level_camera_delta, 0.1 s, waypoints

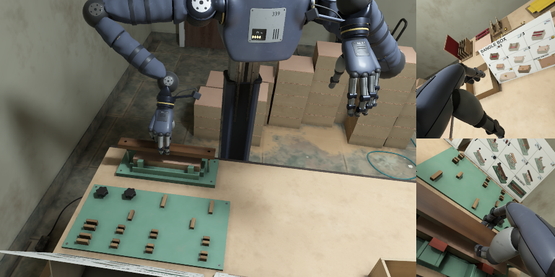R -118 789 880, -1 100 -2, -14 -2 -99, 34, tips 15 23 124, 23 72 125, 6 73 125, -10 42 56, -22 42 51. L 338 439 683, 0 100 0, -14 0 99, 96, tips 15 12 123, 21 -106 124, 4 -106 125, -13 -107 122, -28 -104 102. Base. Camera 902, 2 65 76, 100 -3 0

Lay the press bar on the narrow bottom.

R500503504500501500486t502530490i498484496m499485495r500500500l501499501 L500500500 B500500500
